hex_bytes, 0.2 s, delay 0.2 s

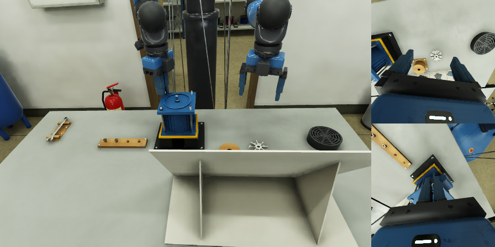R -98 360 628, 0 100 -1, 55 0 83, 10. L 202 356 573, 0 100 0, 92 0 -38, 94. Camera 525, -4 63 78, 100 6 0

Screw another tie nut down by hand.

80381380C8017FC9B7E7A800800800800800800000
